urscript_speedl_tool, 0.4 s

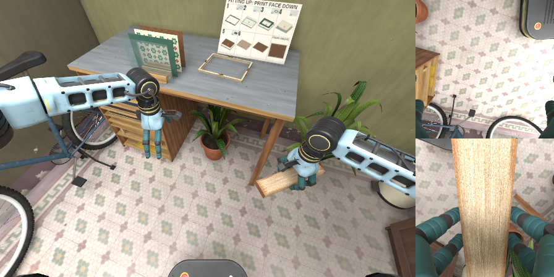R 278 545 270, 1 100 0, -36 0 93, 47, tips 18 -31 130, 19 32 131, -19 32 131, -19 -31 131. L -172 498 397, 0 100 -1, -7 -1 -100, 112, tips 19 81 121, 19 -81 121, -19 -81 121, -19 81 121. Base. Head 0 51. Camera 1430, 0 78 62, 100 0 0

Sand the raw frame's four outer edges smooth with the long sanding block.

speedl(in_tool([0.103, -0.029, -0.051, 0.00, 0.01, 0.65]), a=5) # right
rq_move(180) # right
set_thumb([0.000, 0.000, 0.000]) # right
set_index([0.000, 0.000, 0.000]) # right
set_middle([0.000, 0.000, 0.000]) # right
set_ring([0.000, 0.000, 0.000]) # right
speedl(in_tool([0.068, -0.108, 0.033, 0.00, 0.02, 0.03]), a=5) # left
rq_move(0) # left
set_thumb([0.000, 0.000, 0.000]) # left
set_index([0.000, 0.000, 0.000]) # left
set_middle([0.000, 0.000, 0.000]) # left
set_ring([0.000, 0.000, 0.000]) # left
set_base([0.000, 0.000, 0.000])
set_head([0.00, 0.00])
